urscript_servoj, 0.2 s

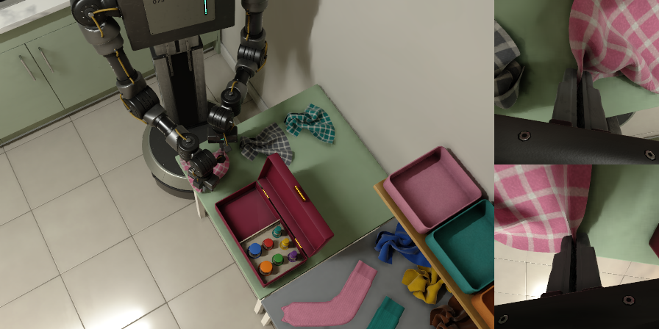R joints 20 -7 -29 68 5 -88 -102, 505 -66 34, 4 -5 -100, 81 59 0, 3. L joints 4 2 -38 96 -7 -95 28, 377 56 50, 10 2 -100, -29 -96 -5, 3. Torso joints 915. Base. Camera 1164 -179 1753, -37 16 -91, 32 95 3
servoj([0.3487, -0.1271, -0.4975, 1.1833, 0.0951, -1.5427, -1.7889]) # right
rq_move(249) # right
servoj([0.0673, 0.0297, -0.6701, 1.6796, -0.1219, -1.6506, 0.4921]) # left
rq_move(248) # left
set_torso([0.915])
set_base([0.000, 0.000, 0.0000])

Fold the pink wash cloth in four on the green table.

servoj([0.3232, -0.1154, -0.4852, 1.2543, 0.0914, -1.5666, -1.7936]) # right
rq_move(251) # right
servoj([0.0876, 0.0582, -0.7079, 1.7024, -0.1718, -1.6674, 0.4384]) # left
rq_move(242) # left
set_base([0.000, 0.000, 0.0004])
